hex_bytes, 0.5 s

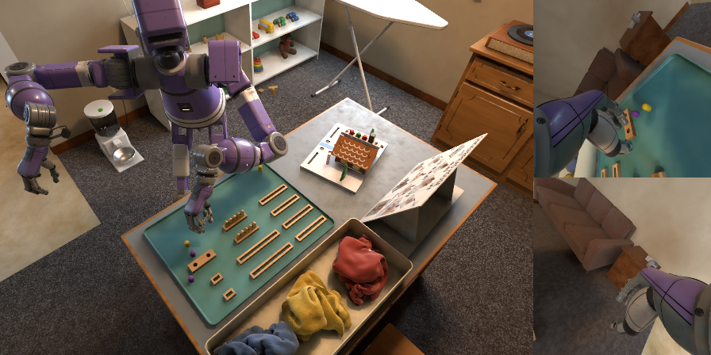R -694 814 675, 0 100 0, -41 0 -91, 34, tips 15 22 125, 24 71 126, 6 71 125, -10 40 66. L -201 904 586, 28 93 -24, 60 3 80, 27, tips 15 -26 125, 24 -68 125, 7 -68 125, -10 -40 66. Base. Camera 1816, 0 76 65, 100 1 0

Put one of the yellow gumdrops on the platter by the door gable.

800800800800800800A60800800800800800800800800800800800800A325568E57F37F5831B77800800800800800800800800800800800800800800800
